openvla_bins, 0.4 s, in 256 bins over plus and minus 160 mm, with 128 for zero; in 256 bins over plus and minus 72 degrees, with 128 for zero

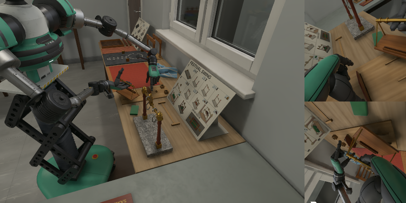R -153 -151 1086, 64 -72 26, 18 48 86, 96, tips 15 -25 116, 21 119 116, 4 119 118, -12 120 114, -29 116 93. L -20 -112 1248, -20 84 51, -31 -55 78, 72, tips 15 12 123, 15 -106 124, 6 -44 75, -10 -40 66, -21 -39 59. Base. Camera 697, 1 -82 -58

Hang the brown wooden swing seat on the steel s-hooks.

123 153 75 128 138 134 255 128 128 128 127 128 129 128 128 128 128 127 129 128 128 128 128 128 128 128 128 128 191 128 128 128 128 128 128 128 128 128 128 128 128 128 128 128 128 128 128
